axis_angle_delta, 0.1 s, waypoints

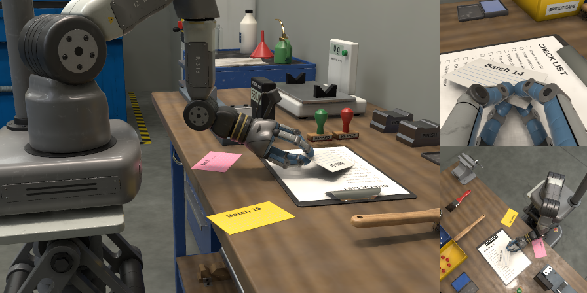R 468 70 43, 88 -32 -36, -48 -58 -66, 6, tips 0 -9 124, 10 0 123, 0 10 123, -11 0 123. Camera 84 -834 357, 21 93 -29, 97 -22 -1

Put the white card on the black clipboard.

position: -1.9 -0.7 0.1; rotation: 0.35 0.94 0.00 7.1; gripper: 5.3; thumb: 0.0 -2.6 -0.2; index: 2.8 0.0 -0.1; middle: 0.0 2.9 0.0; ring: -2.8 0.0 -0.1
